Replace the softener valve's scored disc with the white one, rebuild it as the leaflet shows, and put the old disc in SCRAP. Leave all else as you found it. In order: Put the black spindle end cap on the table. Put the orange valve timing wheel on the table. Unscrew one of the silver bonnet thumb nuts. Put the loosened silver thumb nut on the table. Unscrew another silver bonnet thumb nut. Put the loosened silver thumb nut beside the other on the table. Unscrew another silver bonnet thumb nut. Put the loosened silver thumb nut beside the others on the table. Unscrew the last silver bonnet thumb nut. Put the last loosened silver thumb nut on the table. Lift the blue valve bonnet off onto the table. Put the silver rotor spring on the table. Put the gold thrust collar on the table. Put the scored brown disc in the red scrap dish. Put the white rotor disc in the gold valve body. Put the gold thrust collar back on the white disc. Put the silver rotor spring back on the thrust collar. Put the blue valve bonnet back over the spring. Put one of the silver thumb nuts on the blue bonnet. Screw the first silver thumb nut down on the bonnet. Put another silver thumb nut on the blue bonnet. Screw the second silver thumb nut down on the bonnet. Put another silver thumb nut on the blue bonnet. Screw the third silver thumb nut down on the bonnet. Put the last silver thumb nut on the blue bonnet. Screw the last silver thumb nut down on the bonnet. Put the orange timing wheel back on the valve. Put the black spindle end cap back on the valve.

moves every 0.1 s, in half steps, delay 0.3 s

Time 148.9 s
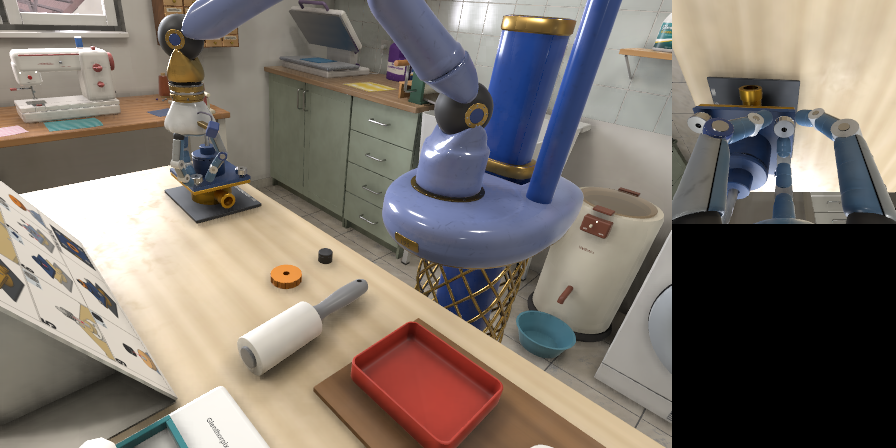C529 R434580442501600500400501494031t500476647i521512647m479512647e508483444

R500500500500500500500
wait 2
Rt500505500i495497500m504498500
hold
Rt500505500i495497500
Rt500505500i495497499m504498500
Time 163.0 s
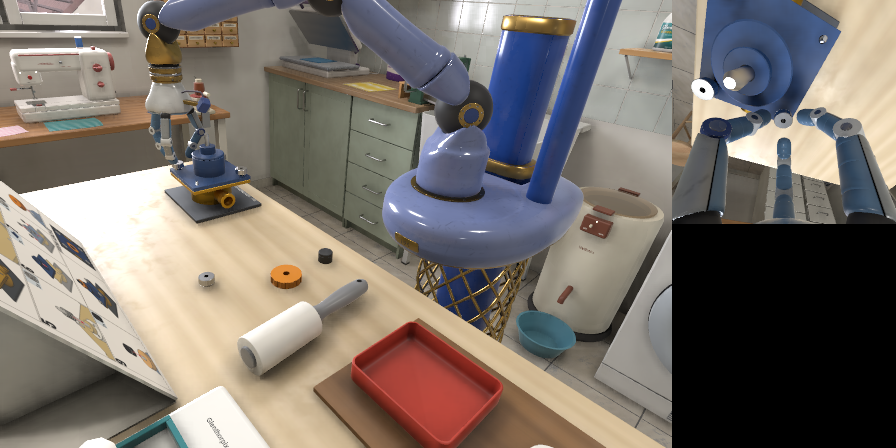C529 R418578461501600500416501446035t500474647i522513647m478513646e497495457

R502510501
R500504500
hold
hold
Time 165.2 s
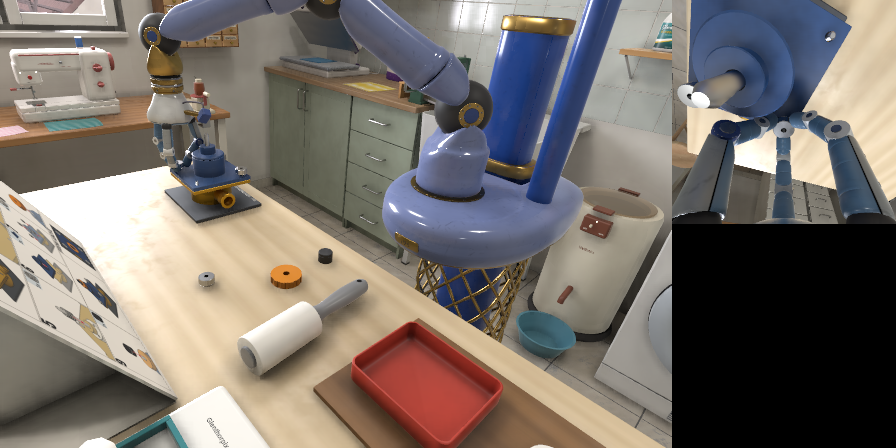C529 R419581461501600501417501444018t500483646i514508647m484508646e497496456

R499498502500484500500m520492489
R499498502500482500500
R500498500500478500500
R500498500500474500500
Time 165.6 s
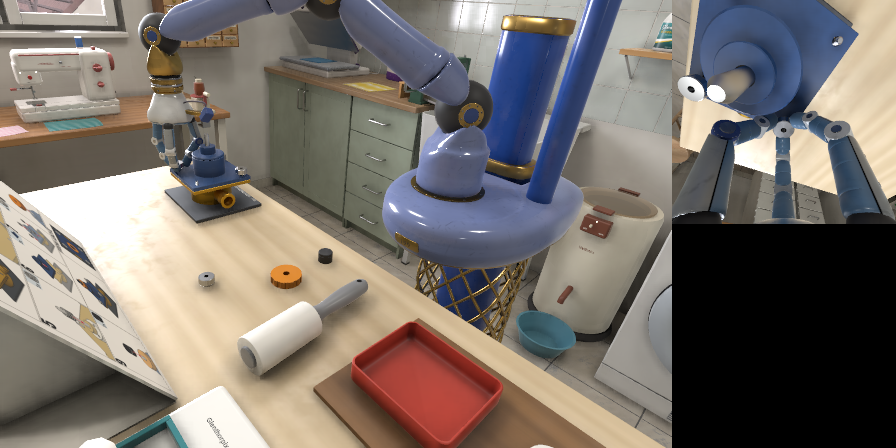C529 R419581461501600501423501436018t500483646i514508647m484508646e496496457

R500498500500472500500
R500498500500474500500
R500498500500484500500
R498498499500494500500
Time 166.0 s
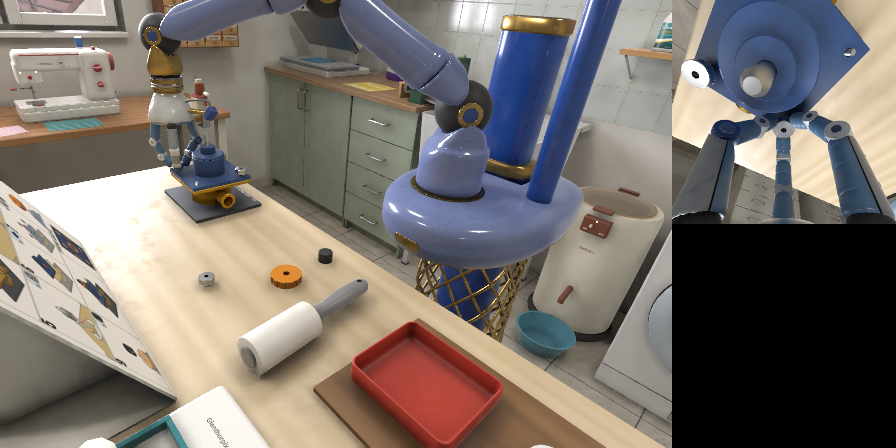C529 R419581461501600501436501423018t500483646i514508647m484508646e497496458

hold
hold
Rt500507497i490495495m510496495
Rt500501500i499500500m501500500
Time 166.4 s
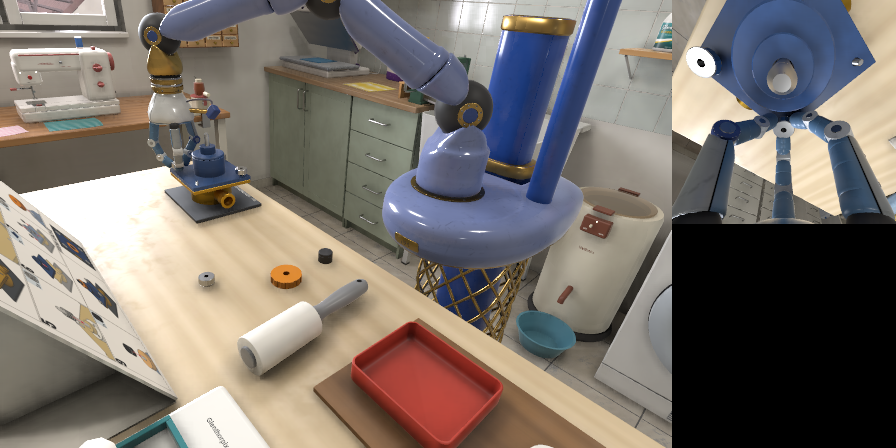C529 R419581461501600501442501419020t500482647i515508647m483509647e496496458

Rt500499500i501500500m499500500
Rt500499500i501501500m499501500
R500500500t500499499i501501499m499501499
Rt500498499i502501499m498502499
Rt500493499i507504499m495504500
Rt500493500i506504500
Rt500496500i504503500
Rm499501500
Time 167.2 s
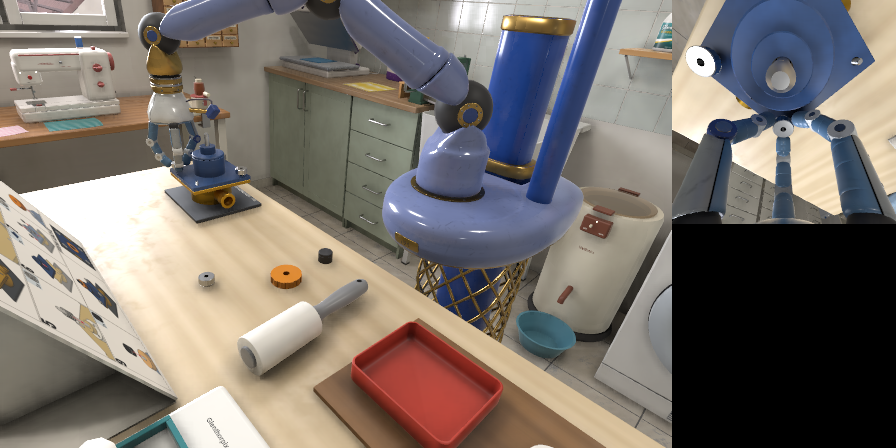C529 R418581461501600501442501419028t500478646i519510646m480511646e496496458

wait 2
R507500507
R516500512
R518498513
R514498511
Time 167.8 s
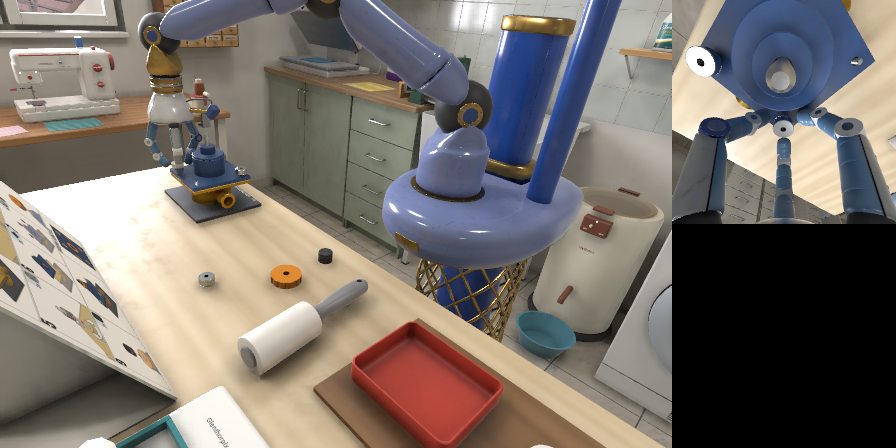C529 R419581461501600501442501419036t500474646i523513646m478513646e497495459

R506500502
R497498493
R494498487
R495500485m503500499
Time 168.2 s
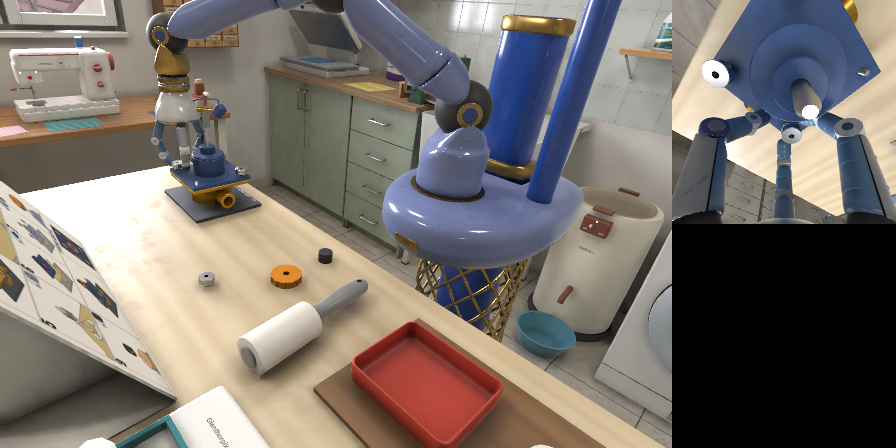C529 R422581463500600501441501419037t500474646i523513646m476514647e499493460

R500500486
R502500485m504500499
R505500484
R504500486m505500499
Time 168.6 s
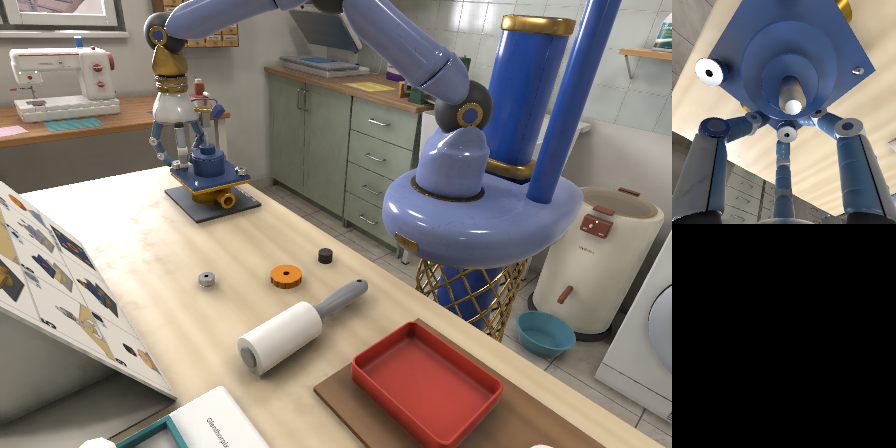C529 R421581461501600501441501419037t500474646i523513646m476513647e498493458

R499500490m505498499
R493500493
R489500495
R489500498m500499500
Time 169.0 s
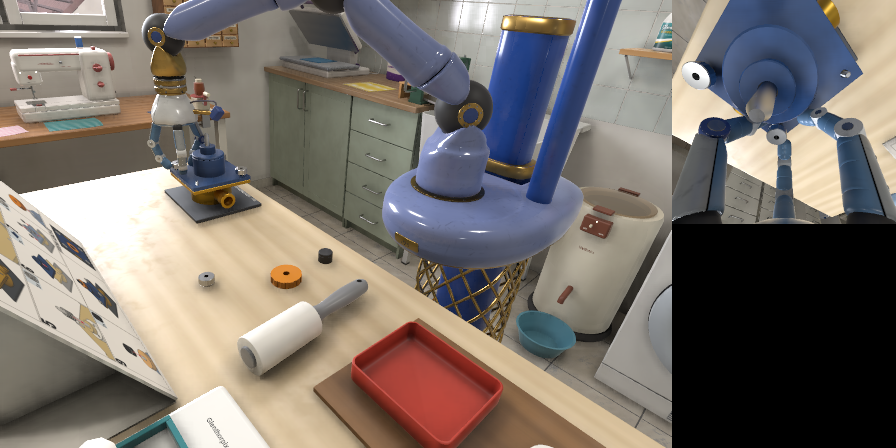C529 R421581458501600501442501419037t500474646i523513646m477514647e498493457

R491498504m498500500
R492498509
R493500512
R491500511t500501500
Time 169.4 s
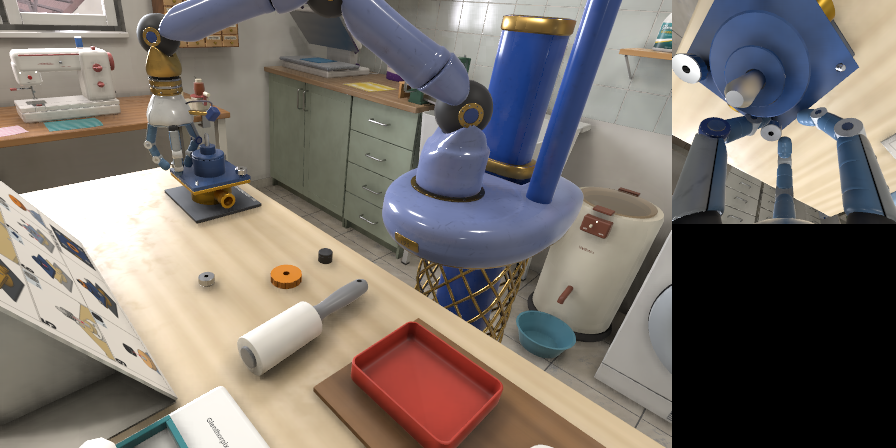C529 R419581457501600501442501419035t500474646i523513646m480512646e497495457

R487498509
R487498506
R486500503t500501500
R487500501
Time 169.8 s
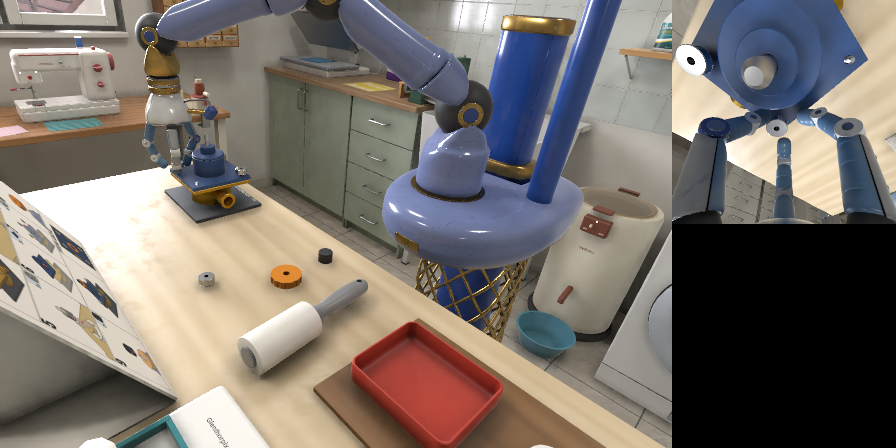C529 R417581460501600501441501419036t500473646i523513646m478513646e495497458

R492500505t500502500
R498500511
R501500513
R502500511
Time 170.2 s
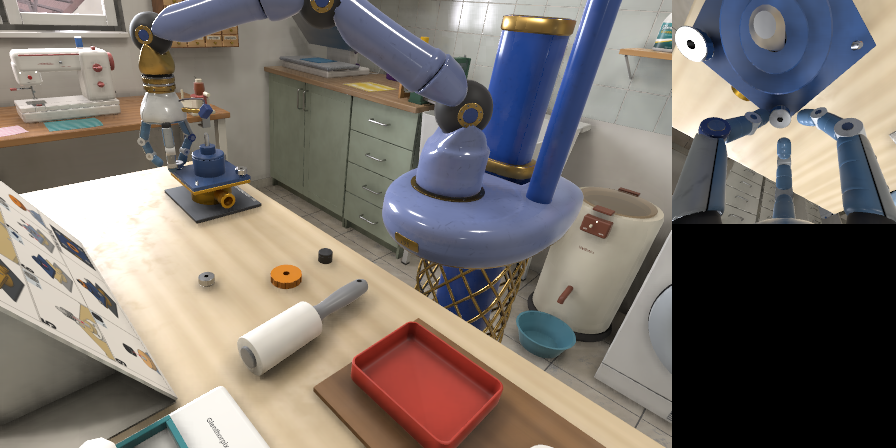C529 R414581460501600501442501419036t500474647i523513646m478513646e494500458

R507500507t500499500
R512498503
R515498502
R514498504i499498500
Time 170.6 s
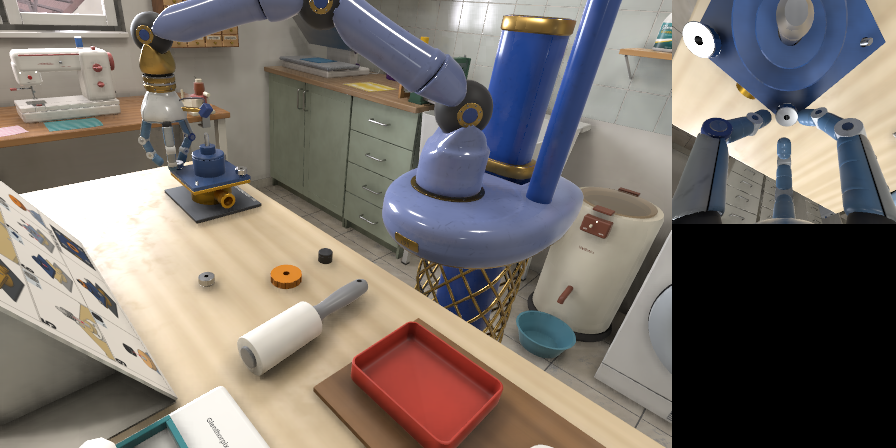C529 R415581462501600501442501419035t500475647i523514646m478513646e494499459

R513500506
R512500507i499497500
R510498511
R508500510
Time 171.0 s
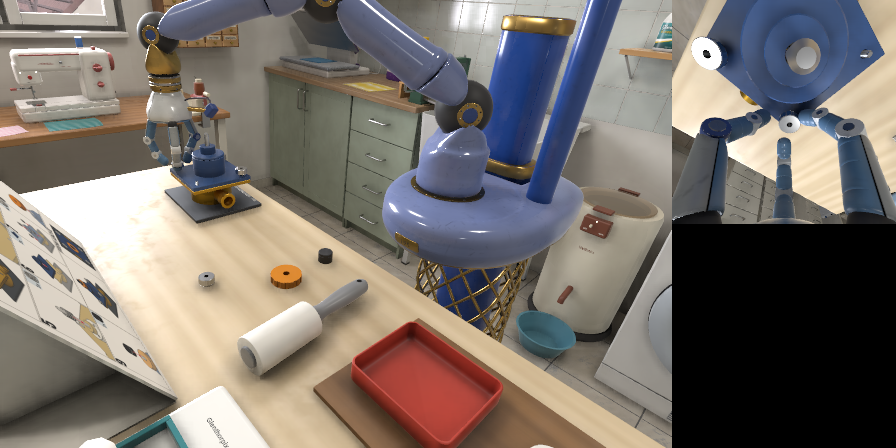C529 R418581463500600501441501419037t500474647i524514647m478513646e496496460

R503500499i498498499
R497500486i497499499
R494500480
R495498482
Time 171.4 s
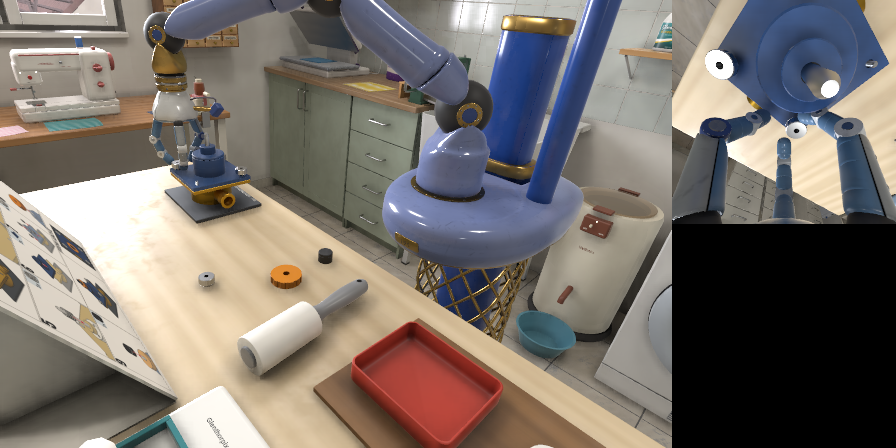C529 R420581465500600501441501419036t500474647i524512647m478513646e497495460

R496498491i500501500
Ri501501500
hold
hold
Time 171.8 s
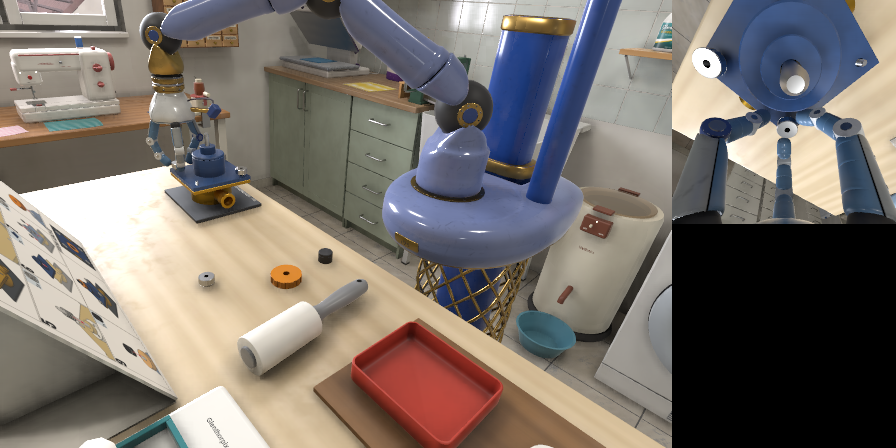C529 R419581461501600501442501419035t500474647i522512646m478513646e497496459

R508500505
R517500511
R519500512
R514500509
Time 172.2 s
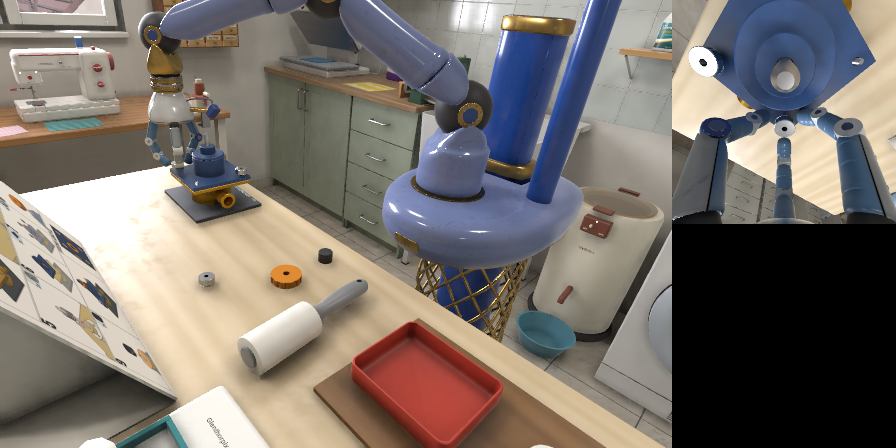C529 R419581461501600501442501419036t500474647i522513646m478513646e497495459

R504500500m501499500
R498498492m502499500
R496498488m503499500
R496498488
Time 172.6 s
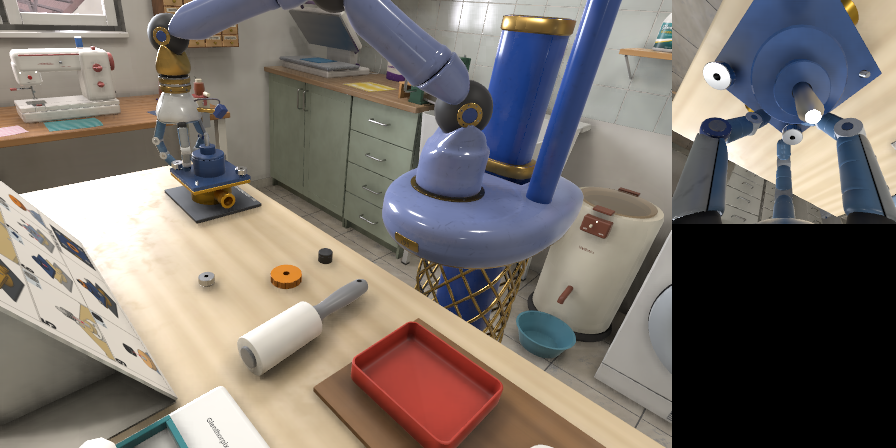C529 R422581463500600501441501419037t500474647i523513646m476513647e499493459

R498500492m505501499
hold
R501500498m505500499
Rm505500499
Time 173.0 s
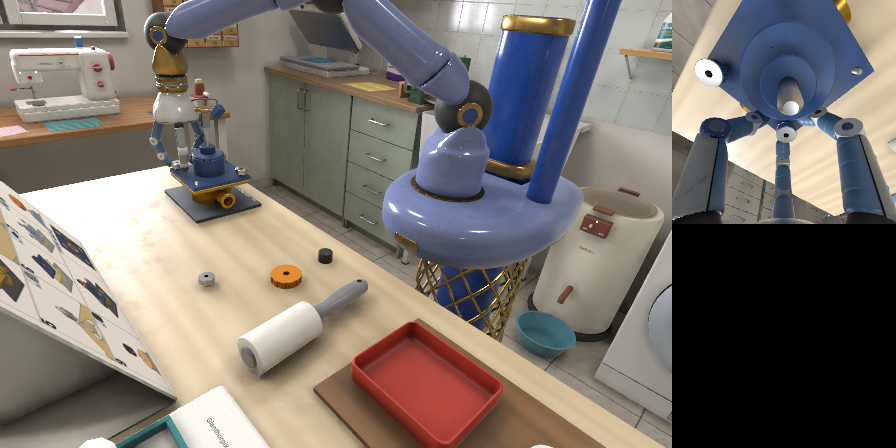C529 R421581461501600501441501419037t500474647i523513646m475513647e498493459

hold
Rm506500498
hold
Rm506500498
Rm507500498
hold
Rm507499498
R506498499
R507498497
R506500494
R506500490m509498497
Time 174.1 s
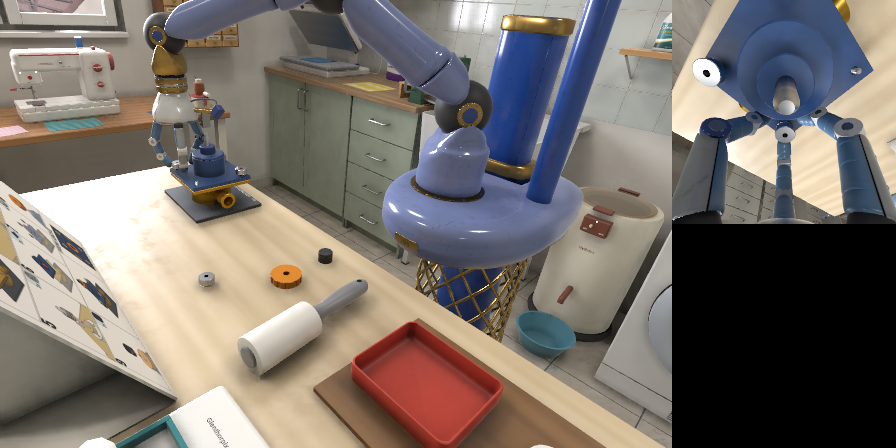C529 R421581461500600501441501419037t500474647i523513646m476514647e498493459

R506498487
R506498487m511497497
R498500489
R488500490m511495497
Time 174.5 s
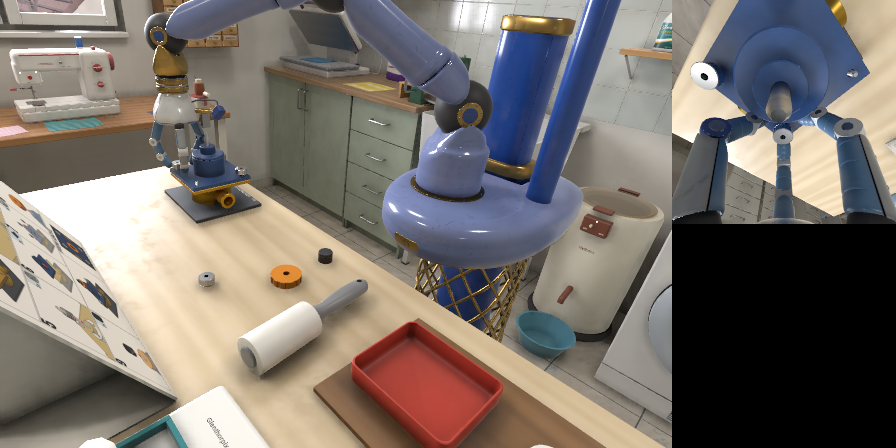C529 R421581460500600501441501419039t500474647i523513646m474515647e499492458

R482498491m508494497
R483498494m502497499
R487498499m495500501
R491500506m493502502
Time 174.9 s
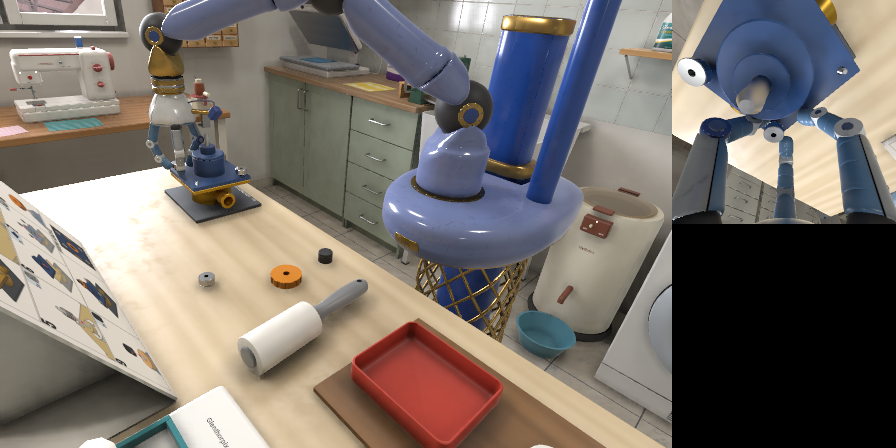C529 R419581457501600501442501419031t500474647i523513646m485511644e497495457

R492500509t500503499m494502502
R490500508t500504499
R489500507m498501501
R490500505t500505498
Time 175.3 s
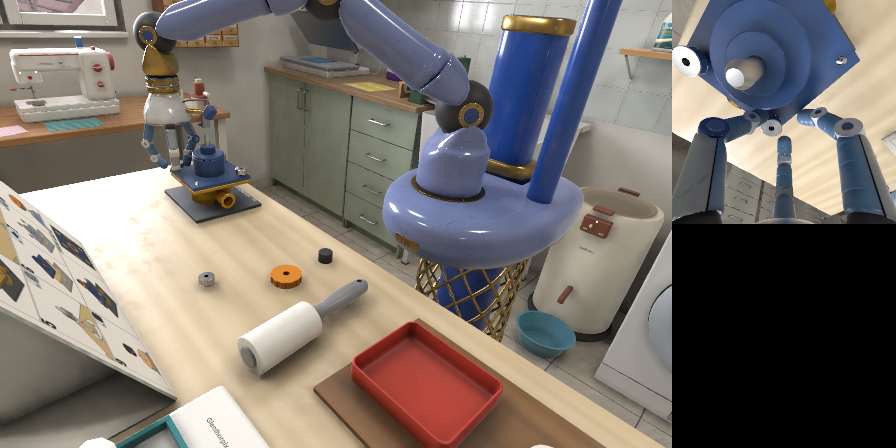C529 R418581458501600501441501419036t500471647i523513646m479512646e496497457

R489500502t500506498
R489500502
R491500506t500506499
R496500514t500507498
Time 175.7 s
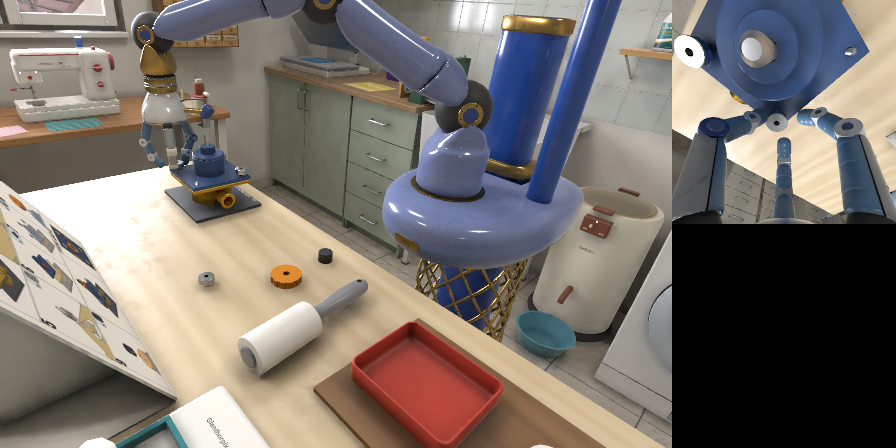C529 R416581459501600501441501419037t500471647i523513646m478513647e494499458

R500498519
R503498518
R506498513t500498501
R510500506t500496501
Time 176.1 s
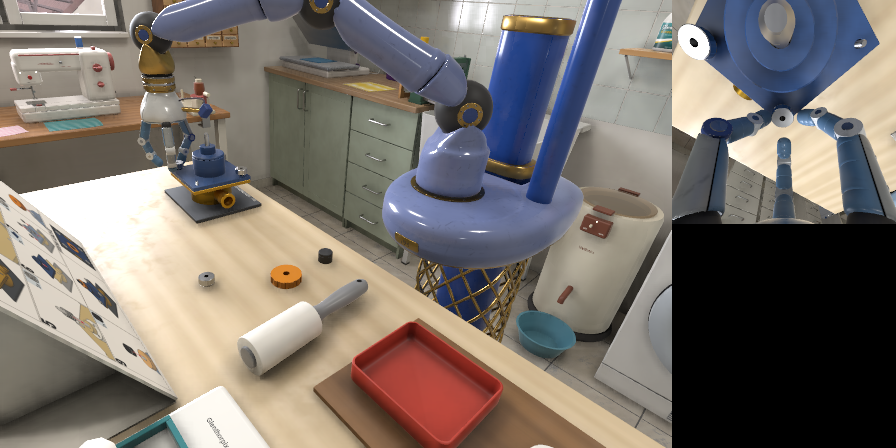C529 R415581462501600501442501419033t500478645i523513646m478513647e494500459

R511500505t500496501
R511500505i499495500
R510500506i498494500
R507498507i497494499
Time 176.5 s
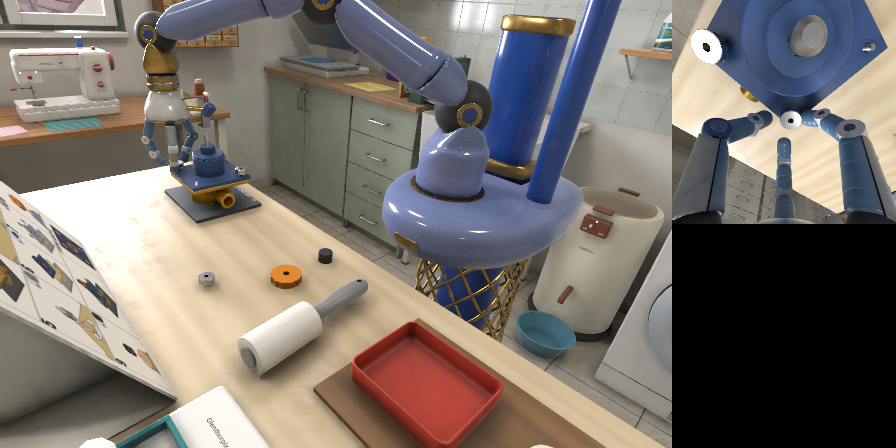C529 R417581463500600501441501419038t500475646i524516647m478513647e495498460

R509498508i496494498
R509500508i495493498
R512500503i494493497
R515500495
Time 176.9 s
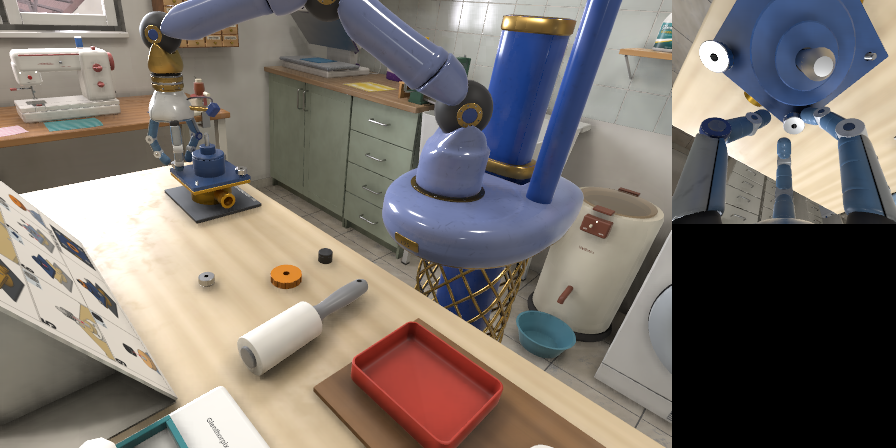C529 R418581464500600501441501419038t500474646i526515648m478513647e496496460

R516498489i495497498
R516498486i499501500
R507500488i502504501
R500500488
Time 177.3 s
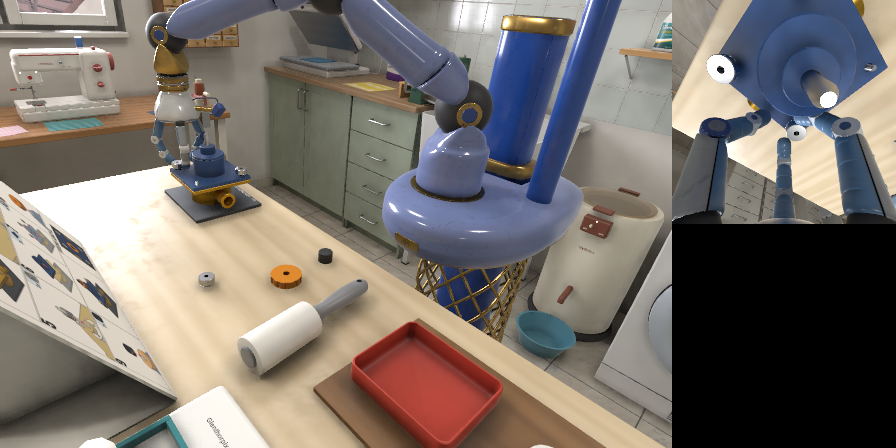C529 R421581464500600501441501419033t500474646i520509645m478513647e499493460

R498500489m504501499
R499500487m505502499
R500500488m506502498
R501500487m508502498
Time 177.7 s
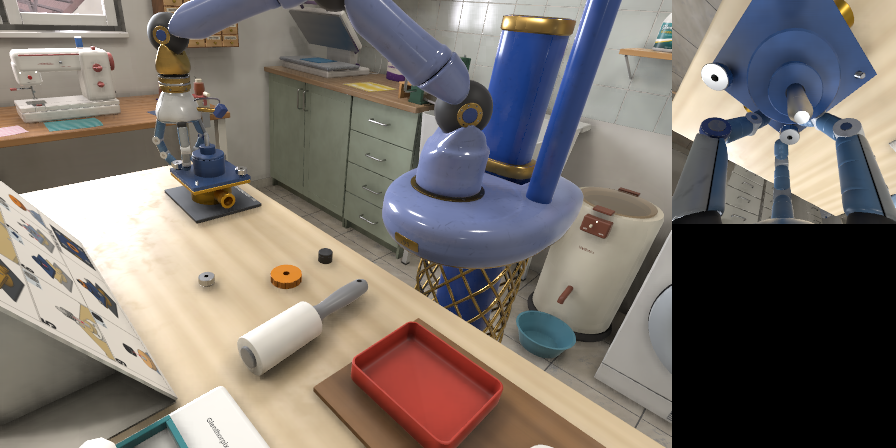C529 R422581462500600501441501419037t500474646i522512646m473511647e499492459

R504500486m509502498
R503500488m510502498
R498500496m511501498
R492500505m511499497
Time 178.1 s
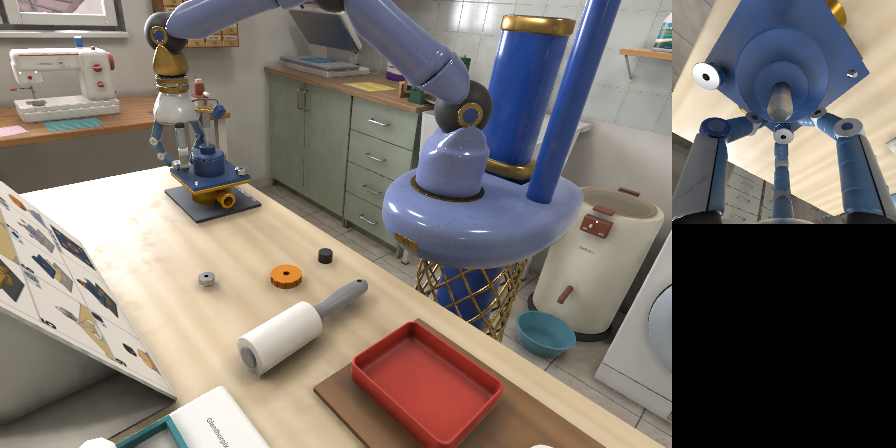C529 R422581459500600501441501419039t500474646i522513646m473514647e499492458

R486500510m509497497
R484500511
Rm504497499
Rm498498501
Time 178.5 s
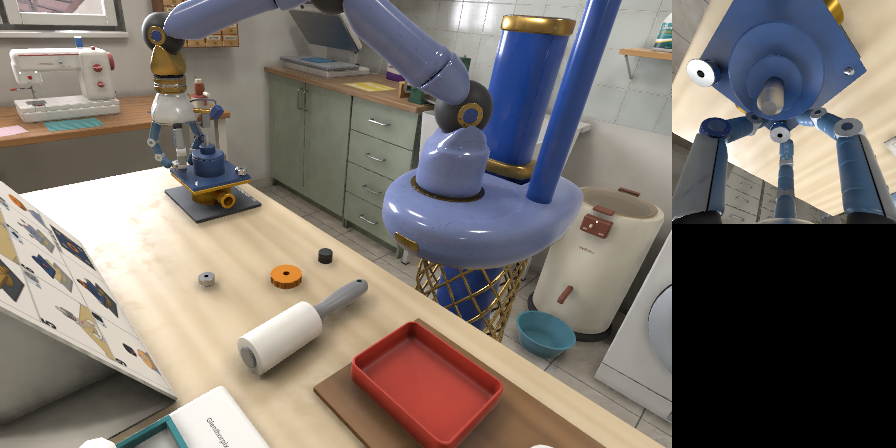C529 R420581460501600501442501419034t500474646i522513646m481516646e498494458

Rm495499502
Rm494500502
hold
hold
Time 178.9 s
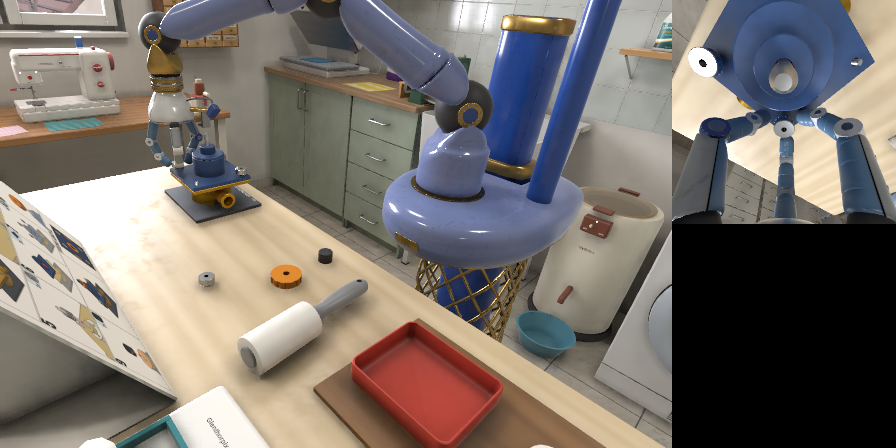C529 R419581461501600501442501419033t500474646i522513646m482513646e497495459

R499500490
R497500482m499500500
R497500475
R498500477
